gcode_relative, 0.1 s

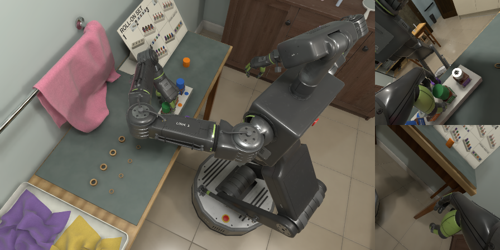R 317 -382 716, 0 0 -100, 87 49 0, 33, tips 15 23 124, 23 71 125, 6 71 125, -10 41 66, -21 39 60. L 415 185 890, 0 0 -100, 100 8 0, 34, tips 15 -13 125, 15 -80 125, 6 -44 67, -10 -41 59, -22 -41 53. Base. Camera -45 611 1836, 31 -39 -87, -71 -70 6

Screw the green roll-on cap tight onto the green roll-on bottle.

T2 G91 G1 X-0.6 Y0.6 Z-0.6 A0.1 B0.0 C9.5 S35.9
T2 M100 (middle) 0.0 0.8 3.8
T2 M100 (little) -1.1 -0.7 -1.3
